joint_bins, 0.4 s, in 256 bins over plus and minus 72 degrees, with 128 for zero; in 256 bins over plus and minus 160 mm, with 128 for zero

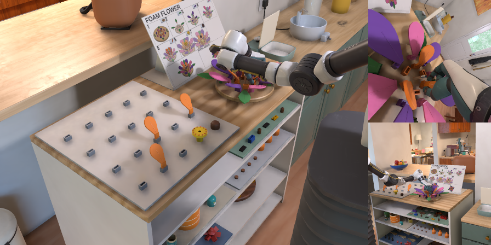R joints 37 23 48 -24 -96 76, 443 -553 51, -29 -2 -96, -12 -99 5, 10, tips 15 29 124, 15 63 126, 7 45 63, -10 43 56, -22 42 51. Torso joints 397. Base. Camera 136 701 774, 35 -72 -59, -90 -43 -2

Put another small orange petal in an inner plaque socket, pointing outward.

129 128 129 128 127 127 29 127 128 128 128 129 128 128 127 135 128 126 133 128 127 133 128 128 128 128
